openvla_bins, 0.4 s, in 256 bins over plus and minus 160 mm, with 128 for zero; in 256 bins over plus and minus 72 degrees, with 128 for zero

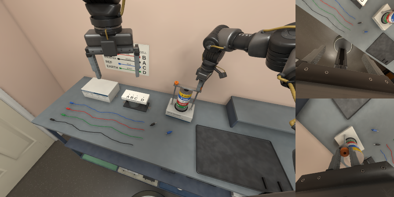R 312 -67 700, 0 70 71, -67 53 -52, 25. L -94 -80 371, 0 70 72, 100 -6 6, 110. Base. Camera 740, 0 -70 -72

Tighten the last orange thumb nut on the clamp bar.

128 128 128 128 192 193 32 128 128 128 128 128 128 255 128 128 128
